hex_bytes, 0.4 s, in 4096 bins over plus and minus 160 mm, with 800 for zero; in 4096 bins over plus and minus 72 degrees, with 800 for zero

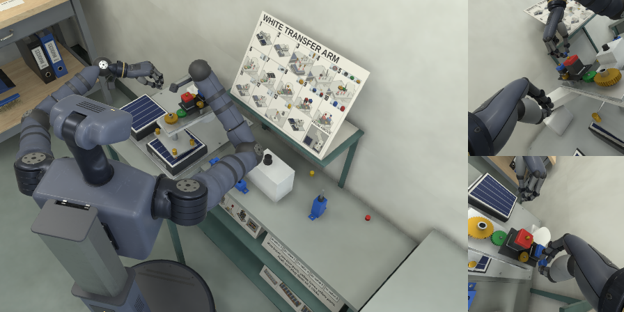R -123 1063 1155, 28 96 11, -39 1 92, 9, tips 15 36 124, 24 59 125, 6 60 125, -10 43 56, -22 42 51. L -314 1114 1248, 51 85 9, -84 52 -13, 0, tips 11 -40 124, 23 -48 125, 6 -51 125, -10 -41 61, -22 -40 55. Base. Camera 2101, -1 78 62, 100 2 0

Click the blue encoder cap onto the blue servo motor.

7C49BC7D180D7FD83BFFF7FF80E7F38008008008007F57F4800800800800800800800800800800800800FFF800800800800800800800800800800800800800800800800800800
